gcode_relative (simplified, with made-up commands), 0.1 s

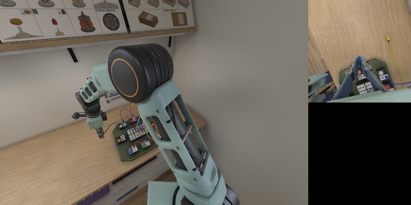R 316 464 135, -4 13 -99, 90 44 2, 11. Head 2 42. Camera 3 139 683, 74 3 -67, 4 -100 0

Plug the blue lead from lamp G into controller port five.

G91 G1 X4.0 Y-13.3 Z3.3 A-4.0 B-2.1 C1.6 S0.3
